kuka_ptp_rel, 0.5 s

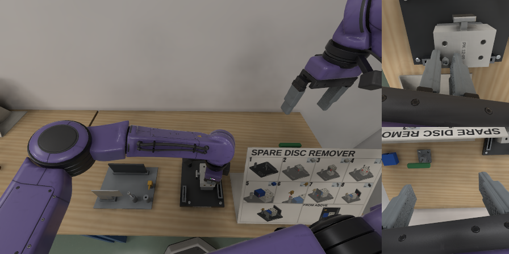R joints 170 81 47 115 9 -163 115, 353 -383 383, 0 0 -100, 10 99 0, 94. L joints 98 -9 75 91 -56 -88 6, 336 -150 98, 0 0 -100, 88 -47 0, 18. Torso joints 796. Base. Camera 126 -19 659, 63 -16 -76, -24 -97 0

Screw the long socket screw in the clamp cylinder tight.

R: PTP_REL {A1 0.06, A2 -0.26, A3 0.00, A4 -0.23, A5 0.20, A6 -0.03, A7 -0.03}
L: PTP_REL {A1 9.43, A2 -3.12, A3 -6.39, A4 0.02, A5 6.86, A6 10.16, A7 47.21}
SET_torso({t1 -1.4})
